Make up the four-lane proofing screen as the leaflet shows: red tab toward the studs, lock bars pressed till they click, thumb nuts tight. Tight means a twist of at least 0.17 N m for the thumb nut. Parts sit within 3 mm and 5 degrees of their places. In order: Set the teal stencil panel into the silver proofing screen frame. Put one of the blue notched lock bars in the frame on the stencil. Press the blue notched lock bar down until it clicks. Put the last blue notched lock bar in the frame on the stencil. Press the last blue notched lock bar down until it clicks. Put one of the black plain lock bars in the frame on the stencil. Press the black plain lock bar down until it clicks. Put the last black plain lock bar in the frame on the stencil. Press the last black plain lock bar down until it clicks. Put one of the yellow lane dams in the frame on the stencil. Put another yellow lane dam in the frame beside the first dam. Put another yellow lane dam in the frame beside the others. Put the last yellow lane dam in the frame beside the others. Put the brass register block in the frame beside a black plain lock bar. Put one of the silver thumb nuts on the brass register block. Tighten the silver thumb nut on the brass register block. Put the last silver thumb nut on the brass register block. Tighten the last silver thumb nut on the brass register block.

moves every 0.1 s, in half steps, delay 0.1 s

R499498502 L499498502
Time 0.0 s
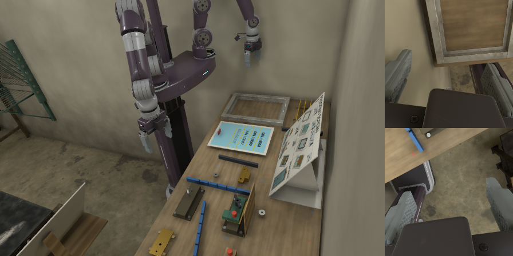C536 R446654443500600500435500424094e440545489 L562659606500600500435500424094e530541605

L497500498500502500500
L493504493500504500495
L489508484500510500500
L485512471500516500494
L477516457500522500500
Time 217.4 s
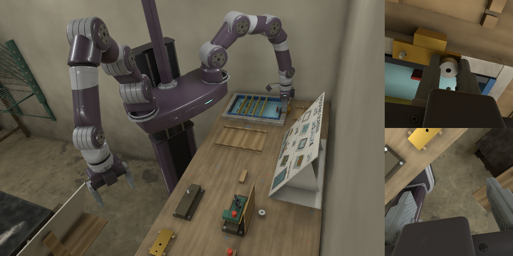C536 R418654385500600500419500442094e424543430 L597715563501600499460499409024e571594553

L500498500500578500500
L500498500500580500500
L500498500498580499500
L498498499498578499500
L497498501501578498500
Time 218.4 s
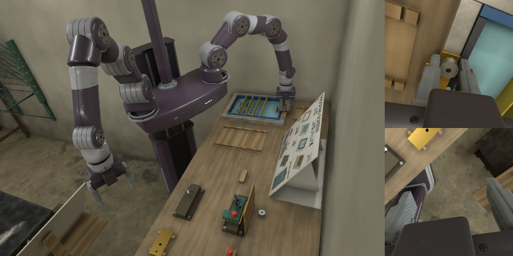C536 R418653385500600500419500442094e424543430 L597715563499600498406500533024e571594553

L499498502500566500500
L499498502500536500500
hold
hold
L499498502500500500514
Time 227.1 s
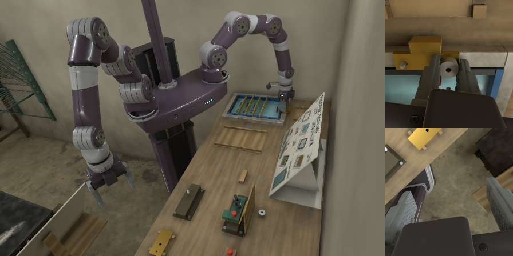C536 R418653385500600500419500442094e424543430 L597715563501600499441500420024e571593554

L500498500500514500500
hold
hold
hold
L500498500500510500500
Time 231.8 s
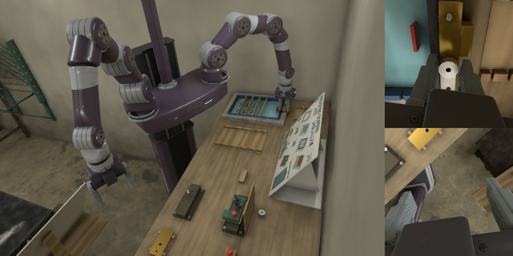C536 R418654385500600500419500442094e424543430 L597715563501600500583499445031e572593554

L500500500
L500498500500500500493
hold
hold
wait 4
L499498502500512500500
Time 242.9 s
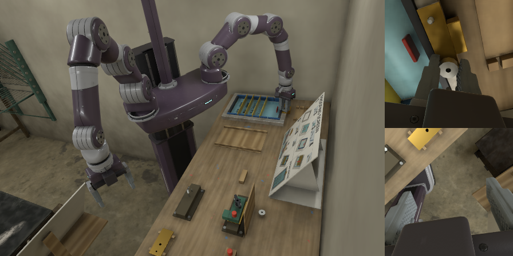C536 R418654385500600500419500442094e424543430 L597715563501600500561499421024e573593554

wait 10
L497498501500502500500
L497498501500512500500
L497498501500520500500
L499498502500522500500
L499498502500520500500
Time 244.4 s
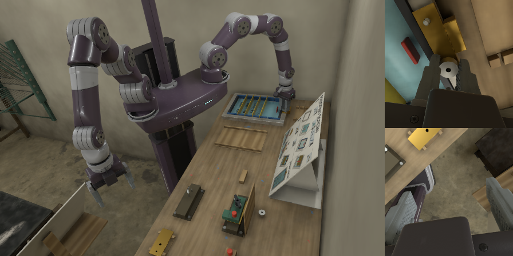C536 R418654385500600500419500442094e424543430 L597715562501600500553499415024e573593554

L498498499501520498500
L498498499501522498500
L497498501500522500504
L497498501500522500500
L499498502500522500500
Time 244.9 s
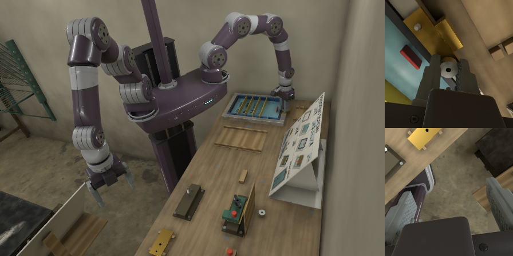C536 R418654385500600500419500442094e424543430 L597715562501600500535499406023e572593554

L500498500500522500500
L500498500500518500500
L498498499500512500500
L498498499500508500500
L497498501500508500500
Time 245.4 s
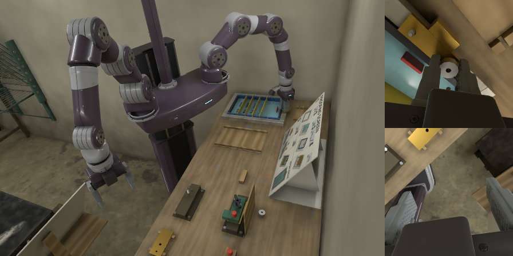C536 R418654385500600500419500442094e424543430 L597715563501600500521499402024e572593554

L498498499500498500500
hold
hold
hold
hold
L498498499500500500515
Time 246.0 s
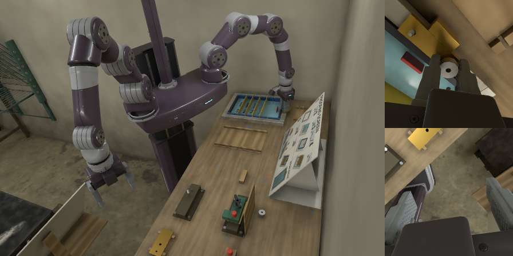C536 R418653385500600500419500442094e424543430 L597715563501600500521500402024e573593554

hold
hold
hold
hold
L499498502500482500500
L499498502500434500500
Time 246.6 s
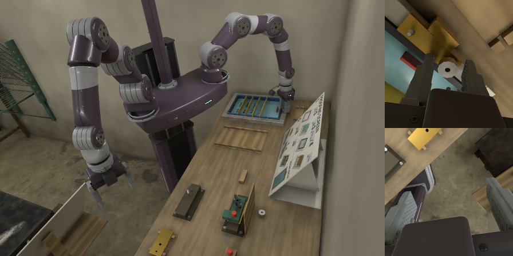C536 R418654385500600500419500442094e424543430 L597715562501600500521500402039e573593554

L497498501500414500500
L497498501498448499500
hold
hold
L499500502500500500500
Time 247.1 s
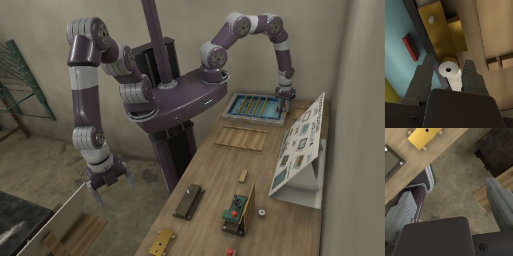C536 R418654385500600500419500442094e424543430 L597715562501600500562499421039e572593554

hold
hold
L498498499500500500461
hold
hold
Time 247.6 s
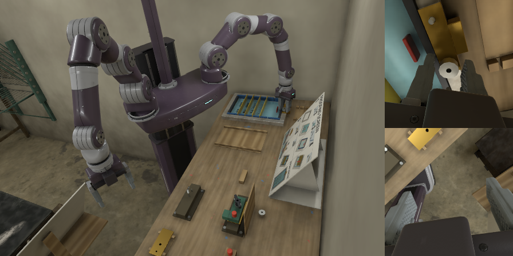C536 R418654385500600500419500442094e424543430 L597715563501600500562499421024e573593554

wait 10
L497498501500504500500
L497498501500512500500
L499498502500520500500
L499498502500522500500
L500498500500522500500
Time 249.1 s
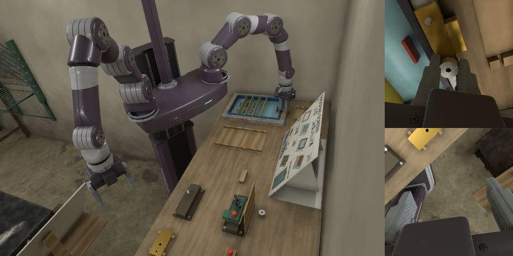C536 R418654385500600500419500442094e424543430 L597715563501600500555499417023e573593554

L498498499500520500500
L497498501501520498500
L497498501501522498500
L497498501500522500500
L500498500500520500500
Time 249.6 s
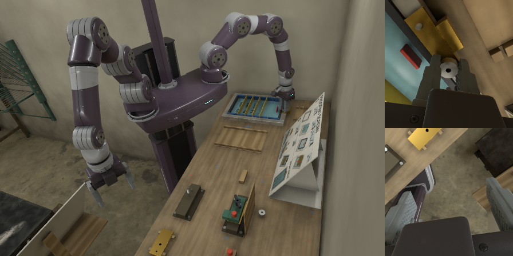C536 R418654385500600500419500442094e424543430 L597715563501600500538500407022e572593554

L497498501500496500500
hold
hold
hold
hold
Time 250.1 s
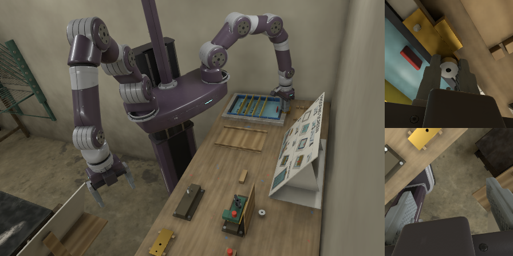C536 R418654385500600500419500442094e424543430 L597715563501600500535500406022e572593554

L497498501500500500516
hold
hold
L500498500
hold
hold
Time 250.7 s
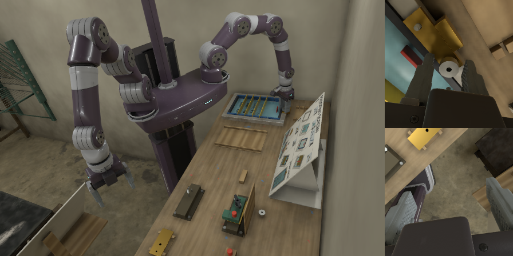C536 R418654385500600500419500442094e424543430 L597715563501600500535500406038e572593554

hold
L497490501
L497480501
L499466502500504500500
L497450498500506500500
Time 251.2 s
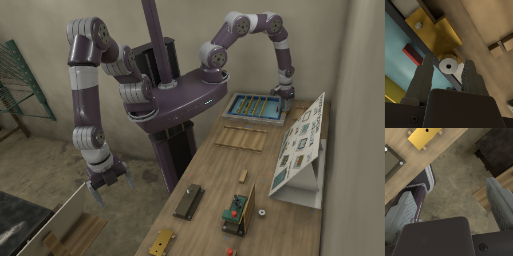C536 R418654385500600500419500442094e424543430 L597713563501600500535500406038e572591554

L489436484499508502500
L480432464499512502500
L473446442499514502500
L465464428501514503500
L460478420500512500500
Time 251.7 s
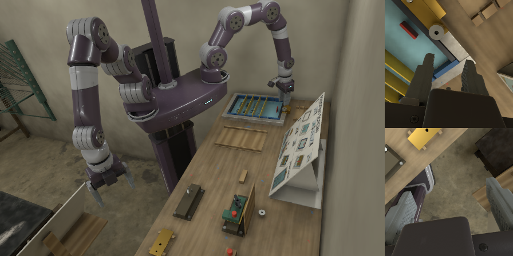C536 R418654385500600500419500442094e424543430 L592698553501600500525500403038e568577548

L457484418500512500500
L457486418499512502500
L454486416499512502503
L454488416499512502500
L455488417497512501500
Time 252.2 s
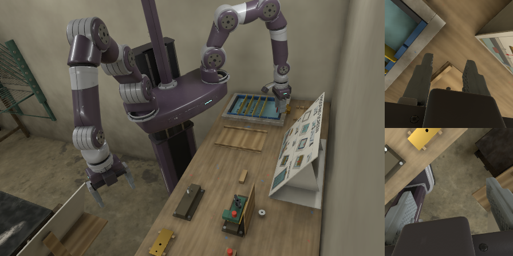C536 R418654385500600500419500442094e424543430 L581693531501600501514501401041e564569532

L455486417497512501500
L458484421499512502500
L462484422499514502500
L462486422499514502500
L460486420499512502500
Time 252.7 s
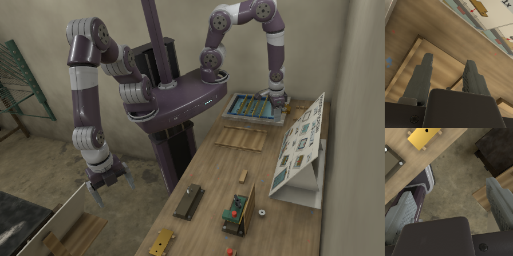C536 R418654385500600500419500442094e424543430 L571689509501600501502501400041e558564515

L460488418499512502500
L463490417499512502500
L464492415499512502500
L465494414498512503500
L465496414500512504500
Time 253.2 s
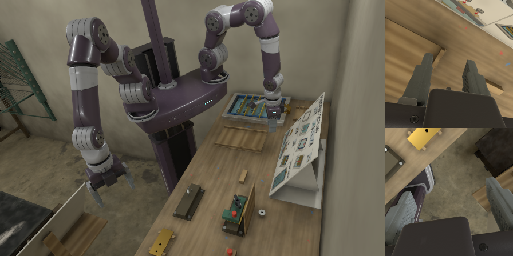C536 R418654385500600500419500442094e424543430 L561687487500600501491501400041e549562498

L465498416500512504500
L467496418498512506500
L465496416498512506500
L464496415500512504500
L464498415500512504500
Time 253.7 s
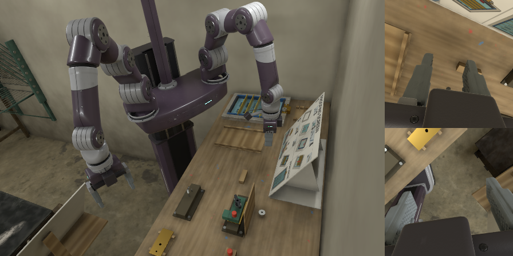C536 R418654385500600500419500442094e424543430 L552686464496600503480502402041e540563484

L464498415498514506503
L464498415498514506500
L466498415498512506500
L467498413500510504500
L470500410498510503500
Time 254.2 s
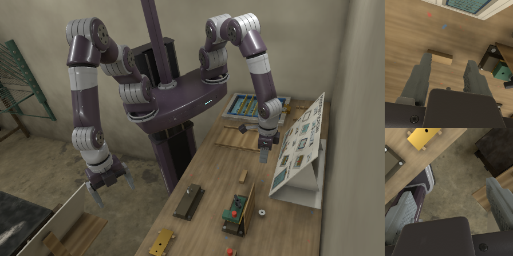C536 R418654385500600500419500442094e424543430 L543686441493600505468502405044e533568473

L476504411497508505500
L482506413498506506500
L485508415500506504500
L488508419500506504500
L488508429
